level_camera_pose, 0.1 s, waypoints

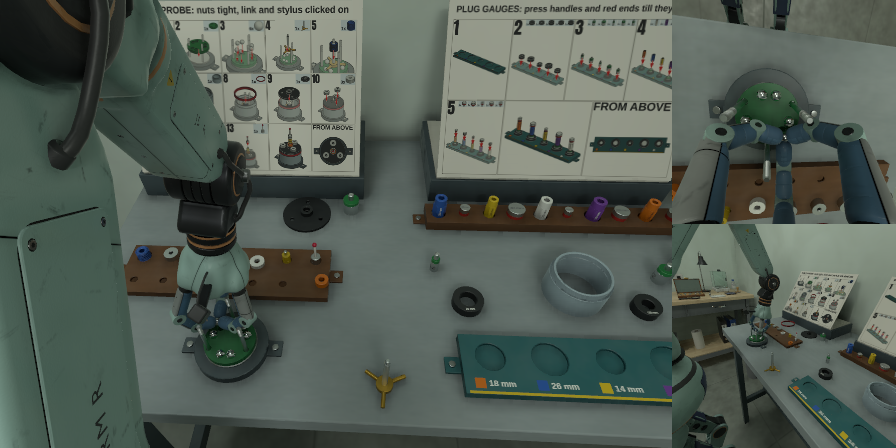R -184 549 332, -13 97 -19, -88 -2 48, 6, tips 0 -10 132, 10 6 132, -10 5 132. Base. Camera 1467, -2 72 69, 100 2 0
R454637333487597481412498548006t500500500i500500500m500500500 B500500500

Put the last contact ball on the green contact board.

R454639333488598482412498547000t500507495i490494492m511494492
